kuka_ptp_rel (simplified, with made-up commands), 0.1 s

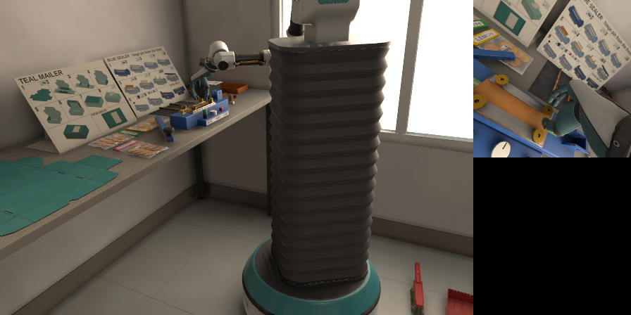R joints -10 26 103 -1 -65 47, 389 -420 868, -1 0 -100, 80 -59 0, 33, tips 16 21 124, 24 69 125, 6 69 125, -10 40 66, -21 39 60. Torso joints 461. Base. Camera 406 1292 1277, -9 -92 -38, -99 11 -5

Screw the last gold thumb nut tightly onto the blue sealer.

PTP_REL {A1 -1.11, A2 3.93, A3 0.07, A4 9.18, A5 4.03, A6 -10.30}
GRIP(30.2)
